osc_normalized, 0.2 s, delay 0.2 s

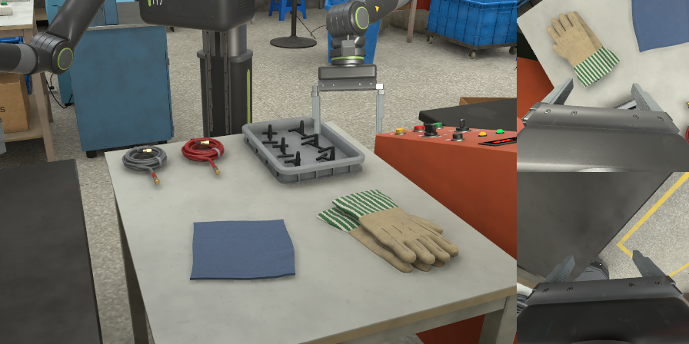R 640 -234 70, 0 0 -100, 0 -100 0, 110. L 424 564 168, 33 17 -93, 22 -97 -10, 110. Camera 1412 830 570, -81 -38 -45, -42 91 0

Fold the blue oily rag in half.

[0.000, -0.001, 0.000, 0.000, 0.000, 0.000, -1.00, 0.211, 0.133, -0.049, -0.029, -0.066, 0.142, -1.00]
